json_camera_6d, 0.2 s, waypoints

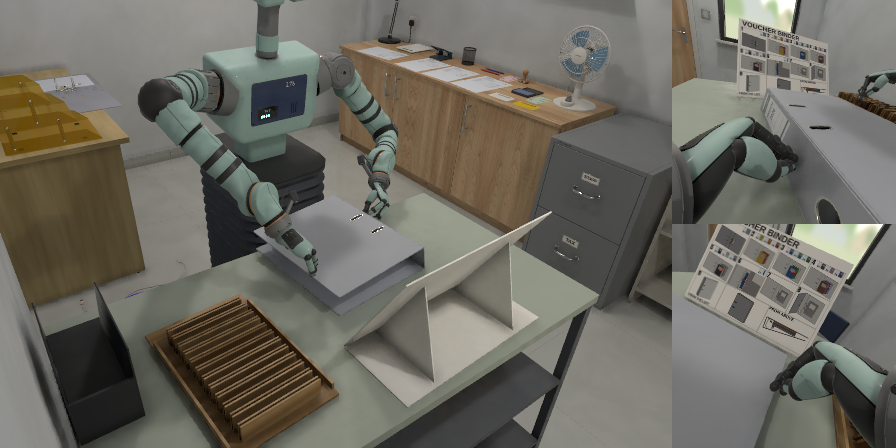R -51 100 1186, 30 68 67, 58 42 -70, 0, tips 10 46 100, 17 36 103, 1 43 105. L 83 -20 1474, -64 75 -17, -66 -42 63, 0, tips 11 -37 103, 19 -42 105, 4 -43 105. Base. Camera 1601, 3 -85 -53
{"right": {"position": [-0.051, 0.100, 1.186], "rotation": [0.757, -0.594, 0.273, 0.582, 0.422, -0.695], "gripper": 0.000, "thumb": [0.010, 0.046, 0.100], "index": [0.017, 0.036, 0.103], "middle": [0.001, 0.043, 0.105]}, "left": {"position": [0.083, -0.020, 1.474], "rotation": [-0.404, -0.509, -0.760, -0.657, -0.416, 0.628], "gripper": 0.000, "thumb": [0.011, -0.037, 0.103], "index": [0.019, -0.042, 0.105], "middle": [0.004, -0.043, 0.105]}, "base": [0.000, 0.000, 0.000]}

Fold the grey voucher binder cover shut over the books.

{"right": {"position": [-0.031, 0.096, 1.205], "rotation": [0.779, -0.494, 0.387, 0.605, 0.427, -0.672], "gripper": 0.000, "thumb": [0.011, 0.042, 0.103], "index": [0.019, 0.038, 0.103], "middle": [0.003, 0.043, 0.105]}, "left": {"position": [0.083, -0.021, 1.475], "rotation": [-0.405, -0.508, -0.760, -0.657, -0.416, 0.628], "gripper": 0.000, "thumb": [0.011, -0.039, 0.102], "index": [0.018, -0.040, 0.105], "middle": [0.004, -0.043, 0.105]}, "base": [0.000, 0.000, 0.000]}
